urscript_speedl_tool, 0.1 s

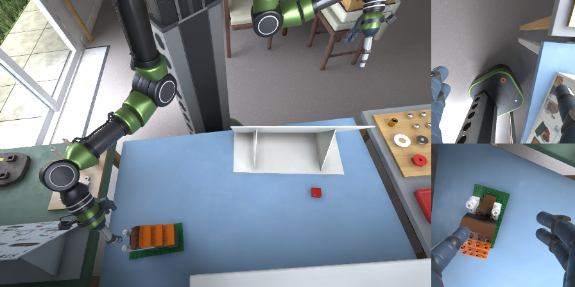R -380 690 146, 1 100 -2, -49 2 87, 82, tips 0 -51 146, 12 49 147, -12 49 147. L 463 622 738, 0 100 0, 4 0 -100, 126, tips 0 75 145, 12 -74 147, -12 -74 147. Base. Camera 863, -9 86 51, 99 10 0

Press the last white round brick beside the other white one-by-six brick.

speedl(in_tool([-0.019, 0.111, -0.024, 0.00, 0.01, 0.11]), a=5) # right
rq_move(0) # right
set_thumb([0.000, -0.059, -0.003]) # right
set_index([0.000, 0.043, 0.002]) # right
set_middle([0.000, 0.040, -0.002]) # right
speedl(in_tool([0.000, 0.000, 0.000, 0.00, 0.00, 0.00]), a=5) # left
rq_move(0) # left
set_thumb([0.000, 0.000, 0.000]) # left
set_index([0.000, 0.000, 0.000]) # left
set_middle([0.000, 0.000, 0.000]) # left
set_base([0.000, 0.000, 0.00])
